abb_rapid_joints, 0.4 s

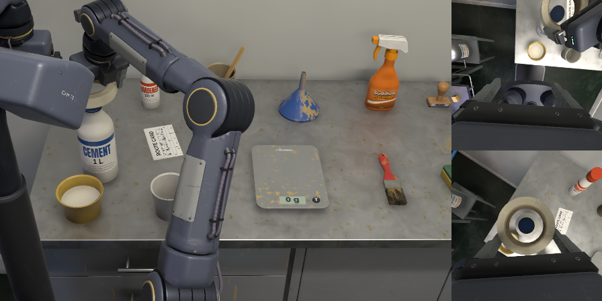R joints -13 31 30 71 -32 76 4, 524 -11 1160, 27 21 -94, 61 -79 0, 106. L joints -48 16 -11 66 -14 110 34, 369 81 1267, 0 0 -100, 0 -100 0, 110. Torso joints 505. Camera -565 -232 1949, 75 -4 -66, -3 -100 3
T_ROB_R: MoveAbsJ [-12.8,30.9,30.1,70.8,-31.5,75.6,4.0], vmax, fine, tool0;
T_ROB_R: g_MoveTo 105.5;
T_ROB_L: MoveAbsJ [-48.1,16.4,-10.6,66.0,-13.6,109.8,34.3], vmax, fine, tool0;
T_ROB_L: g_MoveTo 110.0;
Set_torso [504.8];

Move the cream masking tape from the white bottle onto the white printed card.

T_ROB_R: MoveAbsJ [-9.4,33.0,27.3,64.2,-32.0,77.1,1.5], vmax, fine, tool0;
T_ROB_R: g_MoveTo 101.6;
